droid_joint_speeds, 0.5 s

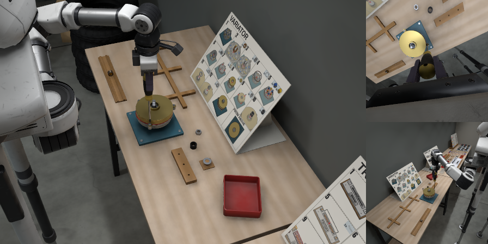R joints -94 101 66 129 66 101 156, 539 153 1093, 0 0 -100, -26 -97 0, 31. Torso joints 668. Base. Camera 248 -831 1982, 26 64 -72, 93 -36 3

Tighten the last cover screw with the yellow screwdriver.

[-0.14, 0.27, 0.10, 0.01, -0.14, -0.27, -2.02, 1.00, 0.000, 0.000, 0.000, 0.000]
